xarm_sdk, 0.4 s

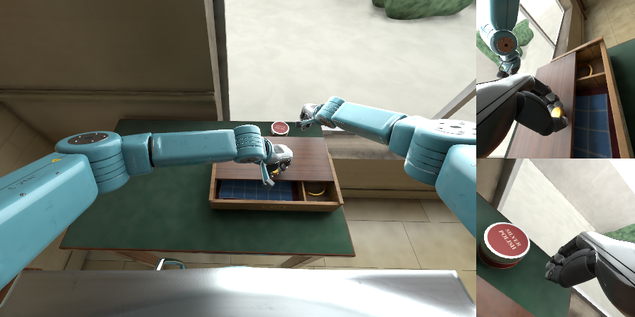R 650 -256 861, 7 0 -100, 100 -2 7, 1, tips 15 40 124, 22 55 126, 3 57 126. L 419 -114 914, 0 0 -100, -56 83 0, 17, tips 15 -30 124, 21 -62 126, 3 -64 125. Base. Head 0 57. Camera 107 -1 1458, 55 0 -83, 0 -100 0
right.set_servo_cartesian([649.7, -255.6, 861.3, 176.1, 0.1, 88.7])
right.set_gripper_position(7)
right.move_thumb(14.9, 39.9, 124.1)
right.move_index(22.2, 54.6, 126.0)
right.move_middle(3.2, 56.6, 125.9)
left.set_servo_cartesian([418.6, -114.2, 914.1, -180.0, -0.1, -145.8])
left.set_gripper_position(155)
left.move_thumb(14.9, -30.3, 123.9)
left.move_index(20.9, -62.0, 125.7)
left.move_middle(3.3, -63.6, 125.0)
base.move(0.0, 0.0, 0.0)
head.move(0.0, 56.5)

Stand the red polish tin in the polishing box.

right.set_servo_cartesian([648.8, -250.7, 874.5, 176.5, 0.0, 88.8])
right.set_gripper_position(733)
right.move_thumb(15.2, -2.2, 124.1)
right.move_index(21.6, 96.2, 124.9)
right.move_middle(4.0, 95.9, 124.8)
left.set_servo_cartesian([419.3, -112.9, 914.6, -179.9, 0.0, -145.7])
left.set_gripper_position(26)
left.move_thumb(15.2, -46.3, 119.0)
left.move_index(20.0, -47.4, 120.3)
left.move_middle(4.4, -57.9, 123.2)
